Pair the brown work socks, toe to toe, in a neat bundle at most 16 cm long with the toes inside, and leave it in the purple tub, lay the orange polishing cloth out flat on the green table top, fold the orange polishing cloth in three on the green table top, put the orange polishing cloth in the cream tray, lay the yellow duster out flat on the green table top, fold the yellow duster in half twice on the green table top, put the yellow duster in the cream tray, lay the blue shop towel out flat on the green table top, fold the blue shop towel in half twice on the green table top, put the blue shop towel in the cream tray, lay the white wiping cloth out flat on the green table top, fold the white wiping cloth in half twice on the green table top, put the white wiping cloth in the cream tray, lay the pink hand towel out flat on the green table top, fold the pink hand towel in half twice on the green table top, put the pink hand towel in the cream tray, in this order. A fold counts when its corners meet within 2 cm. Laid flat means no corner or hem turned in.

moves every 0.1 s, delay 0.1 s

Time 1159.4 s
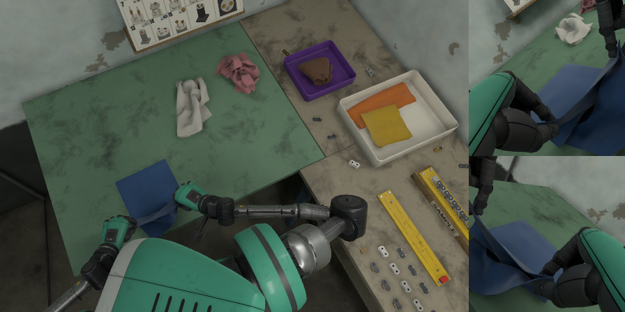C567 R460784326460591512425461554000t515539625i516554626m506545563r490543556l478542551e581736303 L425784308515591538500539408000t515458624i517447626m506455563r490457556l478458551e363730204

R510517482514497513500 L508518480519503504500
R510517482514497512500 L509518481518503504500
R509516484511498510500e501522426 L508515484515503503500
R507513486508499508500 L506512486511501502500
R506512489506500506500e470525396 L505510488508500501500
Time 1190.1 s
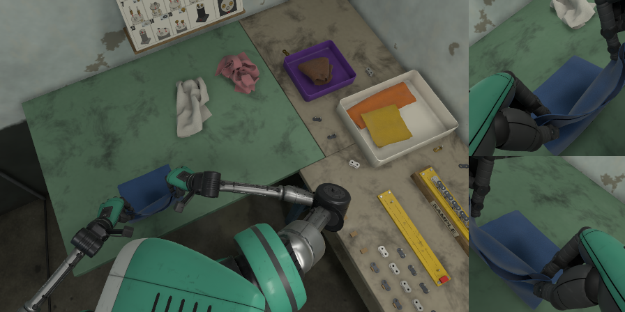C567 R454779337481596481427499568000t515537625i516553626m506545563r490543556l478542551e566740317 L421779320527596504511501401000t514461626i516447626m506455563r490457556l478458551e365738221

R492497517487504492500 L492498516486495494500
R492499517487505492500 L492499517486495495500
R491501517488505491500 L492501517485495496500
R491503518489505490500 L492504517485495497500
R490505518489505490500 L491506517485495497500e507499531
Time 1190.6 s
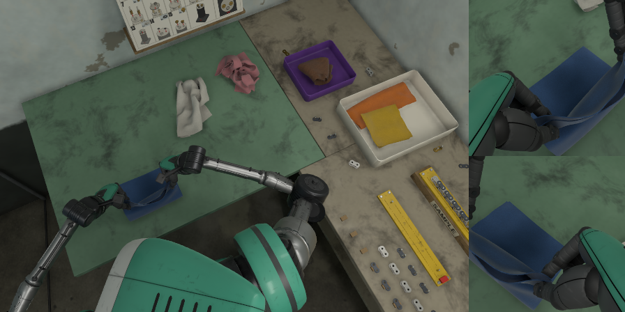C567 R450779345493592461434525571000t515537625i516553626m506545563r490543556l478542551e551743324 L417779327535592483519475405000t514461626i516447626m506455563r490457556l478458551e367739236

R490508518489505490500 L491508518486495498500
R491510518490505490500 L491510518486496498500
R494507514493503493500 L495508513490497498500
L498504506495498499500
hold
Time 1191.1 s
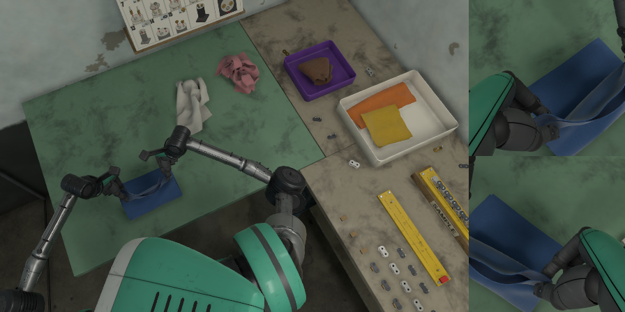C567 R447782351502585448443544570000t515537625i516553626m506545563r490543556l478542551e538743328 L414782334541585467523456413000t514461626i516447626m506455563r490457556l478458551e371739248

hold
R500500499 L500499499
hold
hold
hold
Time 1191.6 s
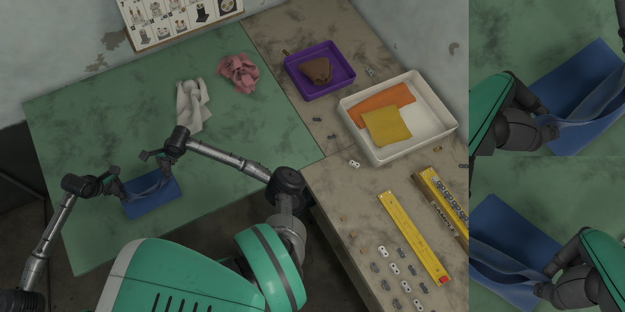C567 R447782351502586449443543570000t515537625i516553626m506545563r490543556l478542551e539743328 L414782334541585468523456413000t514461626i516447626m506455563r490457556l478458551e371739248

R500500500 L500499500
hold
hold
hold
R498505506497501499500 L497505505498499498500
R496511511494502498500 L494511510495498496500
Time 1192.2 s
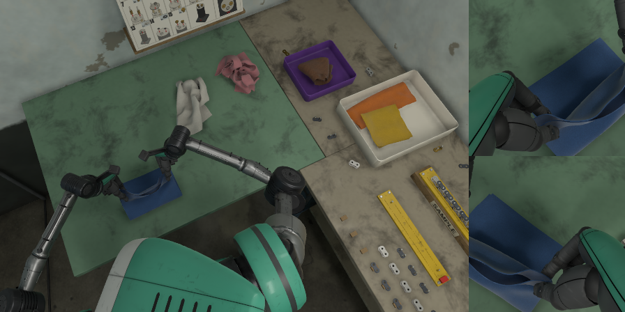C567 R447783352502585448444544570000t515537625i516553626m506545563r490543556l478542551e538743328 L414783334541585467523455414000t514461626i516447626m506455563r490457556l478458551e372739248

R495514514492503497500 L492514513493498495500
R495514514492503497500 L492513512493498496500
R496512513492503498500 L493512512494497496500
R496511512493502498500 L494511511494497496500
R496510512495502499500 L494510510495497496500
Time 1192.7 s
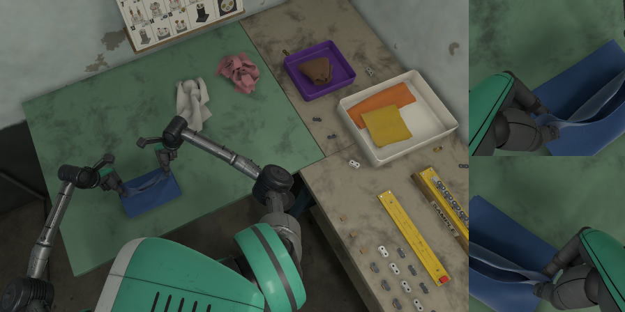C567 R444789358503577436449556565000t515537625i516553626m506545563r490543556l478542551e528743330 L411789340550577460523444421000t514461626i517447626m506455563r490457556l478458551e377740256

R496510511496503499500 L494509510497498497500
R496509510496503499500 L494509509498497498500
R497508508496503499500 L495509508497497498500
R498507507 L497508505
R498506505 L498506504
